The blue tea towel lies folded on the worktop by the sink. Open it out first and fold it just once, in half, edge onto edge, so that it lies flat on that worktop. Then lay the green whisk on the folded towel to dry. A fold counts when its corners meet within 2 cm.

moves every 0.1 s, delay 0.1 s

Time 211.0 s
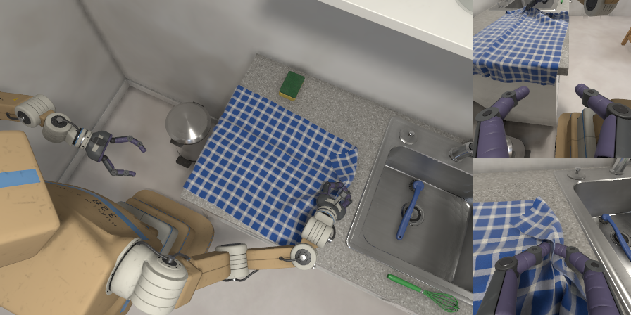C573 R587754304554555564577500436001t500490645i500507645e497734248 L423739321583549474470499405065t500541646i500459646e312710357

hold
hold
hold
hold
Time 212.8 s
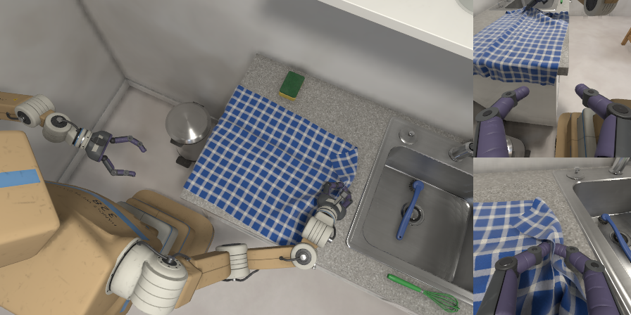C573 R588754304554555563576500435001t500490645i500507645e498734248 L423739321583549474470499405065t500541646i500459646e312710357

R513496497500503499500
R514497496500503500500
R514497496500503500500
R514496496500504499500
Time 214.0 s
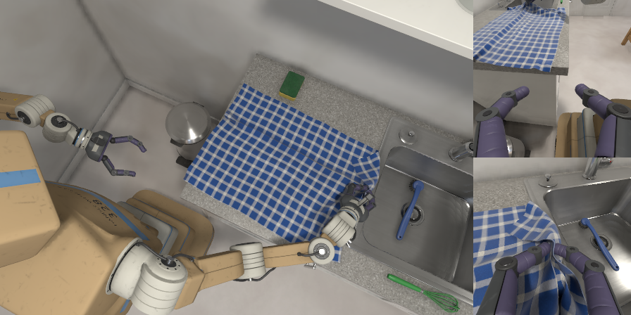C573 R607752300562554557568499426001t500490645i500508645e507727248 L423739321583549474470499405065t500541646i500459646e312710357

R514497497500503500500
R510497497500503499500
R507497498500502499500
hold
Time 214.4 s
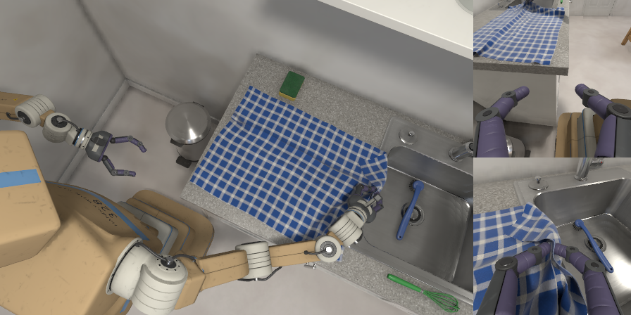C573 R613752299565554554564499424001t500490645i500508645e511723249 L423739321583549474470499405065t500541646i500459646e312710357

R500497499
hold
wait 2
R499502499
R499506499
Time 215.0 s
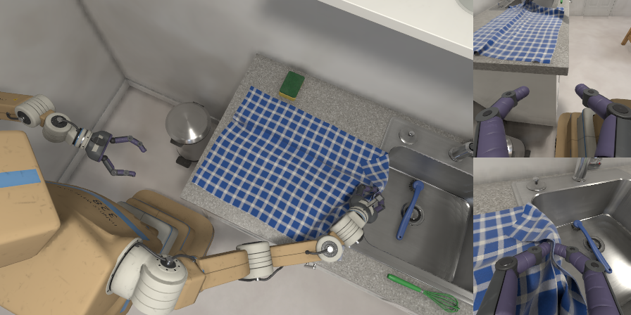C573 R613752299565554554564499423001t500490645i500508645e512723248 L423739321583549474470499405065t500541646i500459646e312710357

R500507498
R501507498
R500504499t500500499i500500499
R499500499t500493500i500508501
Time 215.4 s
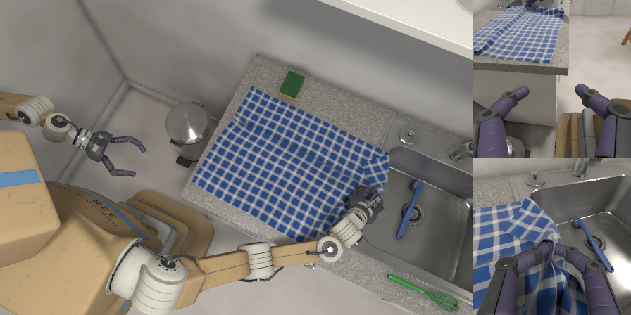C573 R614756299565554554564499424001t500490645i500508645e512722248 L423739321583549474470499405065t500541646i500459646e312710357

Rt500489501i500513502
Rt500490501i500512502
Rt500494501
hold
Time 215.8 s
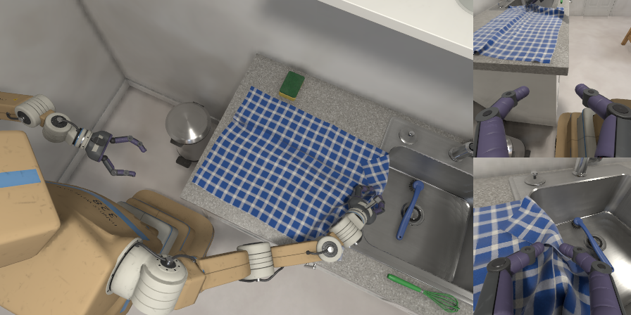C573 R614756299565554554564499423024t500479646i500520646e512722248 L423739321583549474470499405065t500541646i500459646e312710357

hold
Rt500494500i500507500
Rt500488500i500512500
Ri500511500
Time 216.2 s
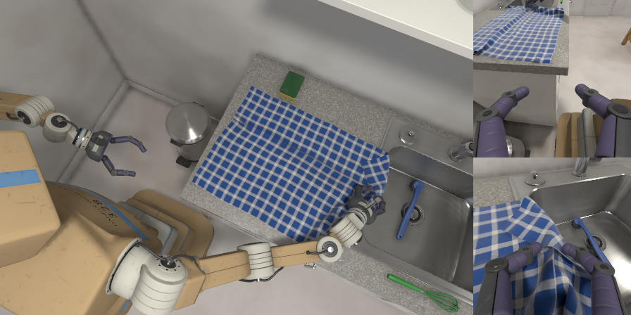C573 R614756299565554554564499423032t500475646i500524646e512722248 L423739321583549474470499405065t500541646i500459646e312710357

hold
hold
hold
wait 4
R497488497
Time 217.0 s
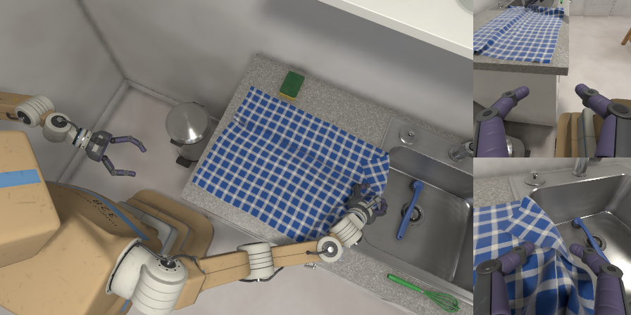C573 R614756299565554554564499423050t500467646i500533646e512722248 L423739321583549474470499405065t500541646i500459646e312710357

R495477494
R490469490499498502500
R485468487497496504500
R482472483494493506500
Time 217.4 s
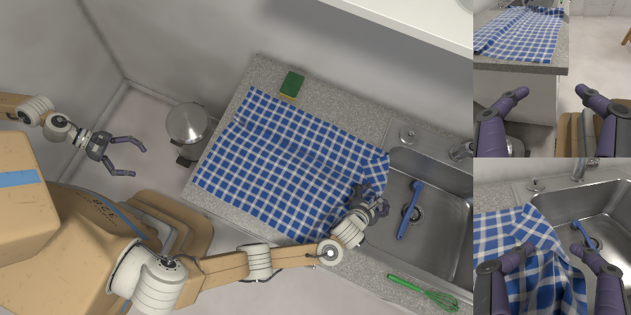C573 R612749297564555554565499424050t500467646i500533646e512723247 L423739321583549474470499405065t500541646i500459646e312710357

R479478481492490508500
R475481478490488510500
R473484476490488510500
R478488478492491507500e515474521
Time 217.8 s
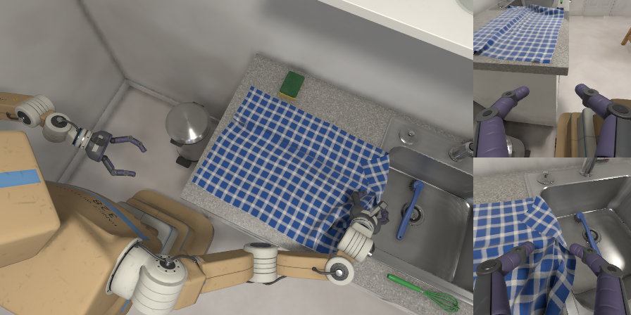C573 R604740289551566555574499432050t500467646i500533646e516718247 L423739321583549474470499405065t500541646i500459646e312710357

R482492483494493506500e507477537
R486497494497494505500
hold
hold
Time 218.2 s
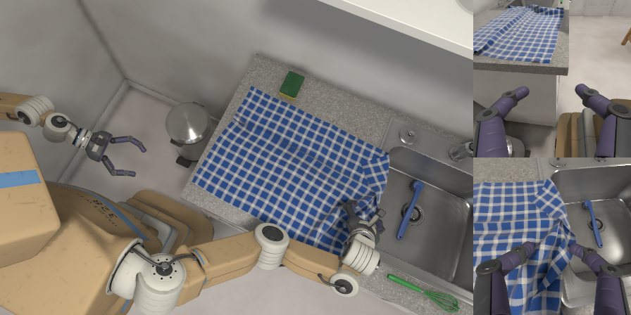C573 R596738282540574554581500441050t500467646i500533646e520709257 L423739322583549474470499405065t500541646i500459646e312710357

hold
R498497499e498501504
R498494499e496499507 L498495500e501499498
R498487500e494494509 L498488500e502495496
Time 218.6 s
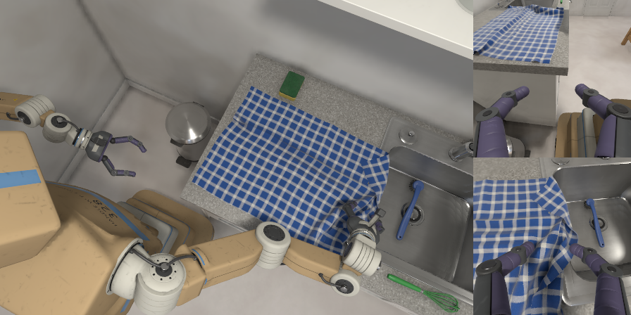C573 R596738282539575554581500441050t500467646i500533646e520709258 L423739321583549474470499405065t500541646i500459646e312710357

R498479499e493487510 L499480499e503490495
R498473499e492483511 L499474499e504485497
R498471500e493481510 L499473499e504482498
R498473500e494482507 L498475500e503481498
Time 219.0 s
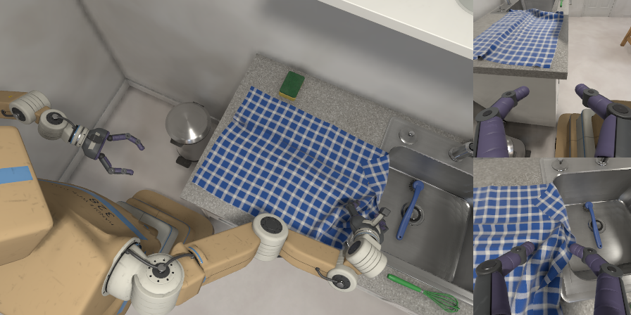C573 R596731282539575554581500441050t500467646i500533646e518703263 L423731321583549474470499405065t500541646i500459646e313706356

R498476499e495483504 L499476500e502482498
R498478499e495484502 L498479499e502483498
R498478499e495484502 L499479499e502483498
R498478499e495484502 L499479499e502483497
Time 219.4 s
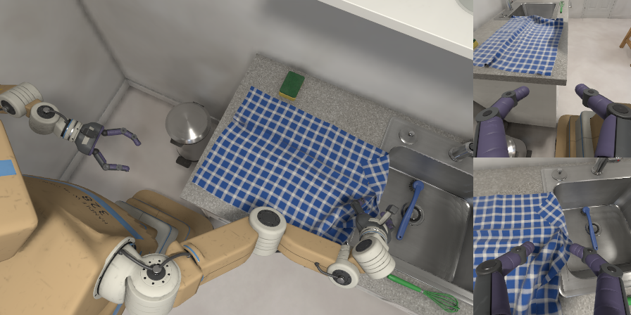C573 R596721282539575554581500441050t500467646i500533646e516695265 L423722321583549474470499405065t500541646i500459646e313698355

R498477500e495483502 L498478500e502483497
R498478500e495484502 L498479500e501483497
R498480499e495485501 L498481500e501484496
R498485499e494487500 L499486500e501488493
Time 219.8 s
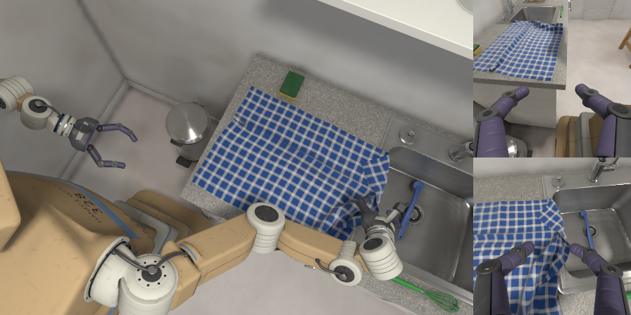C573 R596711282539575554581500441050t500467646i500533646e514686267 L423712321583549474470499405065t500541646i500459646e313690353

R498492500 L499492499
hold
R499498499
hold
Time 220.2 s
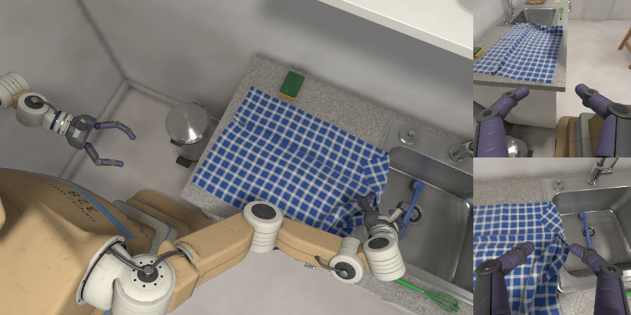C573 R596709282539575554581500441050t500467646i500533646e513685267 L423710321583549474470499405065t500541646i500459646e313689352

hold
hold
R499497500500502499500
R503496500500504498500
R509494500502508496500
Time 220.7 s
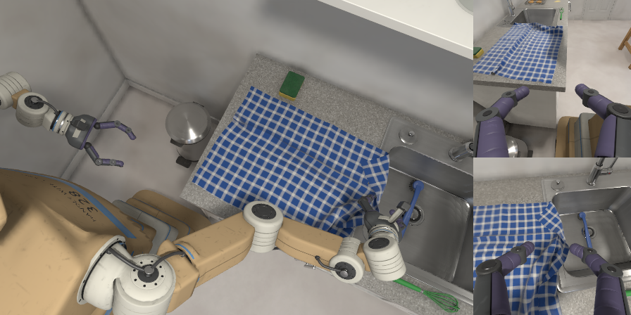C573 R596709282540575553580500440050t500467646i500533646e512685267 L423710321583549474470499405065t500541646i500459646e313689352

R514490501504511493500
R517486505506514490500
R518482509509515488500e491514492
R516476515514514486500e490516489
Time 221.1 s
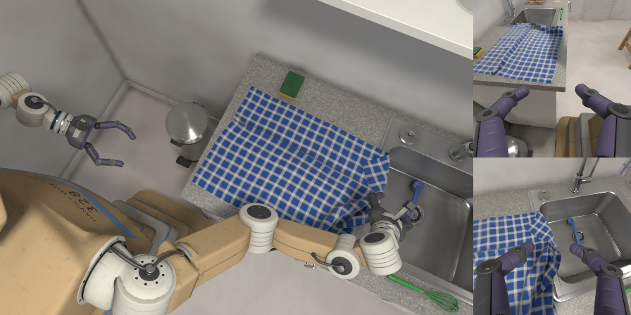C573 R603706283554568550571496429050t500467646i500533646e510688266 L424710321583549474470499405065t500541646i500459646e313689352

R511470523519512485500e488518488 L498499499
R502466532524507485500e486520488
R493463540526500484500e488519481
R489470540515488481500e500513462
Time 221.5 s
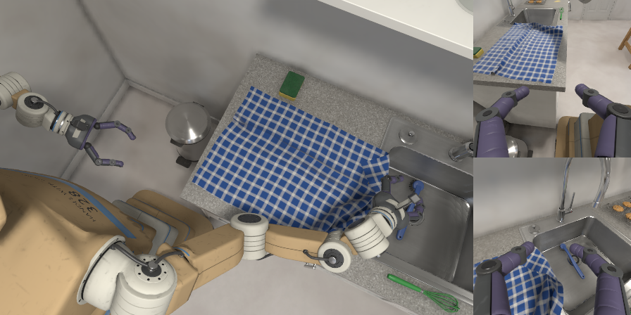C573 R609695292573544552557503418050t500467646i500533646e506695262 L423710321583549474470499405065t500541646i500459646e313689352

R488489532496477479500e517501443
R484516520483472482500e526488434
R477540509477469489500e527477434
R470557495475469497500e526468439
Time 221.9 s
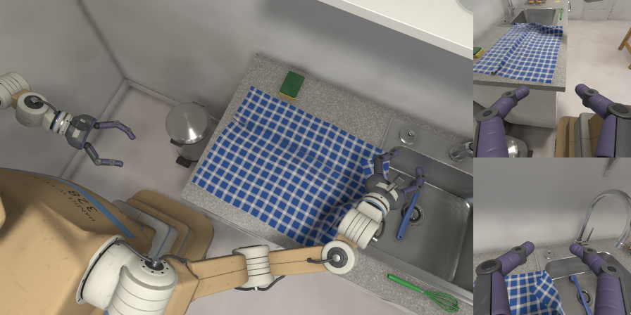C573 R604690307566526571575488435050t500467646i500533646e510696242 L423710321583549474470499405065t500541646i500459646e313688352

R466568477474471503500e524461447
R465569458474476509500e520457456
R467563441474481513500e518453465
R470552430475486515500e517453475
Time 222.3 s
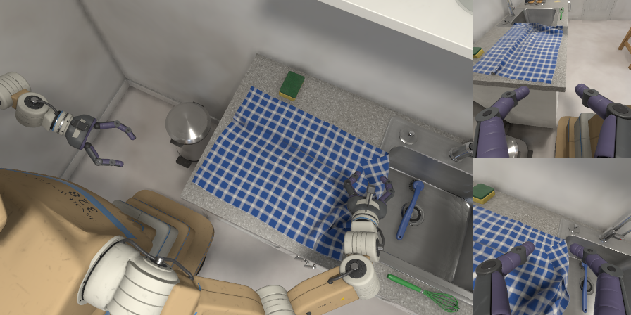C573 R589721296531558576595475481050t500467646i500533646e521678216 L423710321583549474470499405065t500541646i500459646e313688352

R475537427478490515500e514456484
R480525429480494514500
R484513437482497512500e510467496
R487505449485499510500
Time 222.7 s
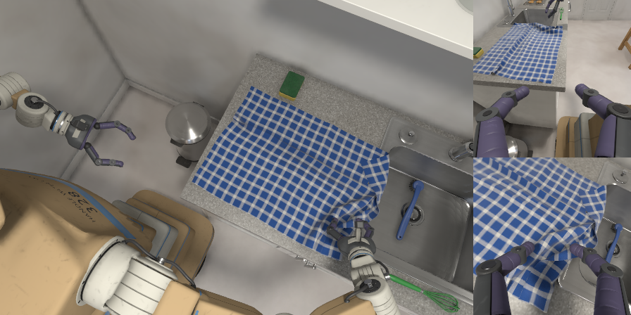C573 R581735271511579560599489497050t500467646i500533646e524666211 L423710321583549474470499405065t500541646i500459646e313688351

R490500462489500507500
R494497476493500504500
R495497489
hold
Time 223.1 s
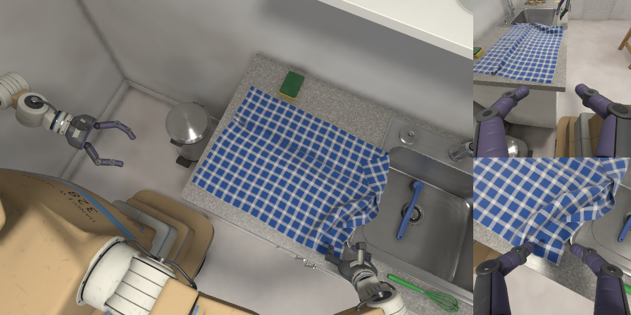C573 R578737254501588547600499499050t500467646i500533646e526658210 L423710321583549474470499405065t500541646i500459646e313688351

R497498499
hold
L499499500t500501500
R497498501499498500500e502493502 L504503501
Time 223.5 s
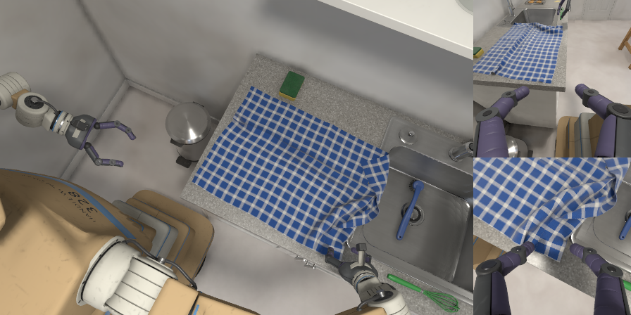C573 R578737254501589546600500499050t500467646i500533646e526658211 L423710321583549474470499405065t500541646i500459646e313688351

R498498503498496500500 L511507503501501501500t500501500i500499500
R498499504498494499500 L516510504
R500500502498494499500 L518511506500501500500
R500501500497493499500 L518512505500502500500t500501500i500499500
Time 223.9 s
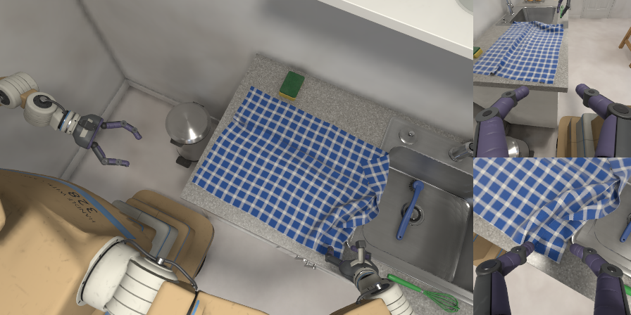C573 R578738255499590544600499505050t500467646i500533646e528655214 L429713323582550473469500405066t500542646i500459646e319691352

R500501502497492499500 L520515505501502501500
R498503505496490499500 L524519506501502501500
R498504507496489499500 L527522505501502501500t500501500i500498500
R499504506495489499500t500501500i500499500 L527523504501502501500i500499500
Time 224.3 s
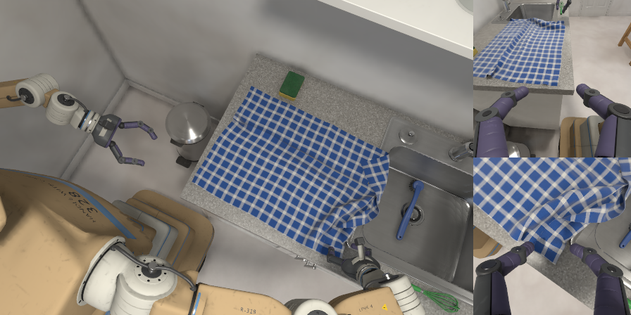C573 R579740257495592540598498517050t500467646i500533646e531657227 L439721325581551470466499406068t500543646i500458646e329694351

R500505504495489498500t500503500i500495500 L528524502501502501500t500502500i500498500
R499506503495489498500t500507499i500489498 L528524502501502501500t500501500
R498508502495489499500t500500501i500501500 L527522500501502501500t500502500i500498500
R498509502495489498500t500499500i500503500 L527523498t500501500
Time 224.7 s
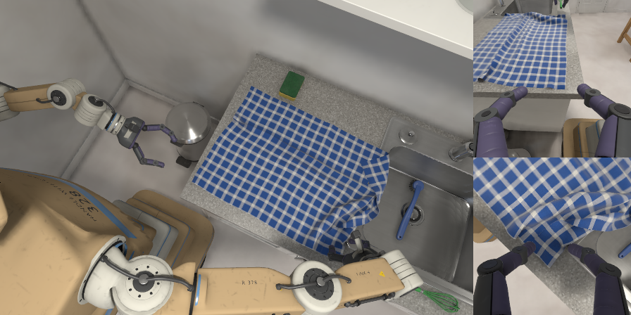C573 R579742259491594534595498531042t500470646i500528646e532657236 L450730327579552468463500407071t500544646i500457646e339695349

R498511502495489498500i500505501 L527524497500501500500t500502500i500498500
R498513501495489498500t500499500 L526524496t500501500i500499500
R497515501496490499500 L526525495t500502500i500497500
R497518500497492499500 L525526494501499500500t500501500i500499500
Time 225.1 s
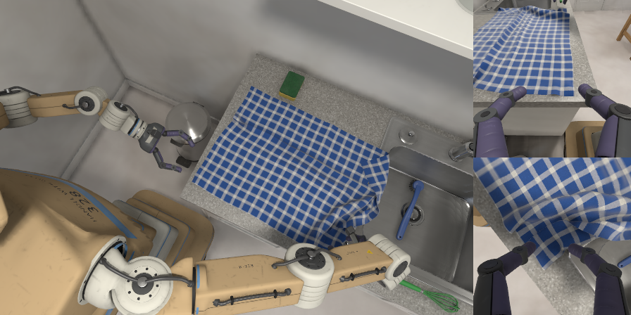C573 R580748260488596525588499548046t500468646i500531646e530662245 L463742325578552466460499408074t500546646i500455646e355696344

R496518499498495499500 L521523493t500502500i500498500
R496516499 L516518494
R497511499 L509511496
hold
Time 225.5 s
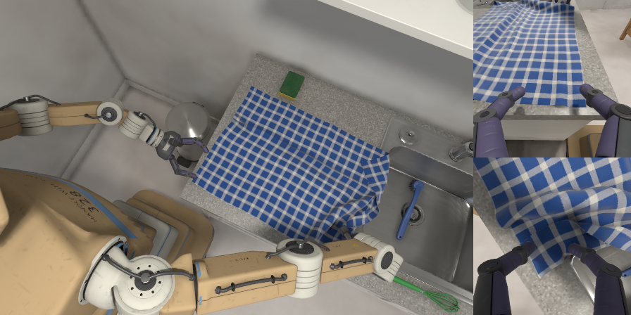C573 R580756260486597521585500553047t500468646i500531647e528668246 L471751323578552466461500408077t500548646i500454646e363696339

hold
hold
hold
hold
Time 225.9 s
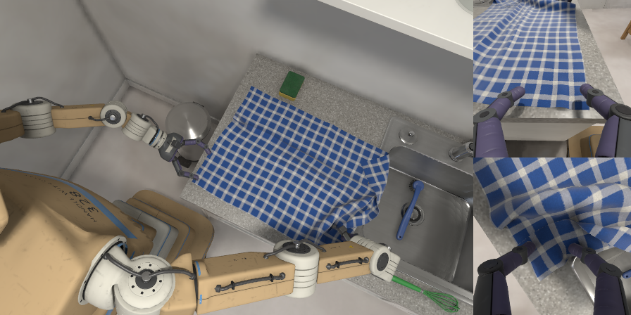C573 R580757260487597522585500553047t500468646i500531647e528669245 L472752323578552467461500408078t500548646i500453646e365696338

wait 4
R496498500
R496499500
R496500499
hold
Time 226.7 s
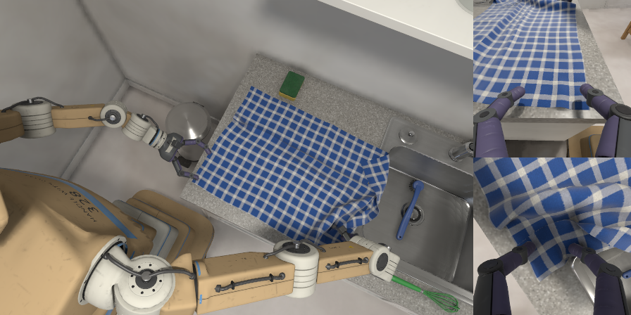C573 R580758260487597522585500553047t500468646i500531647e528670245 L472752323578552467461500408078t500548646i500453646e365696338

R496499499
hold
hold
R496499499
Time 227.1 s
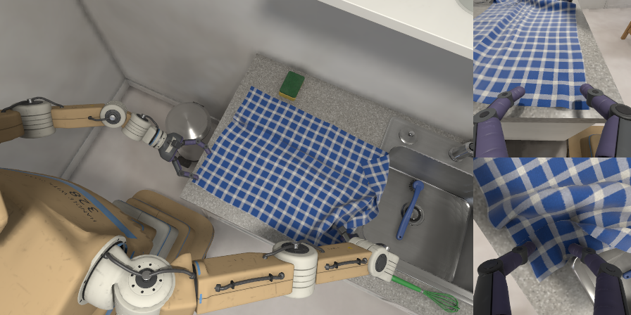C573 R580758260487597522585500553047t500468646i500531646e527670245 L472752323578552467461500408078t500548646i500453646e365696338

hold
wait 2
Rt500503499i500496499
Rt500508498i500489498
Rt500513497i500482496
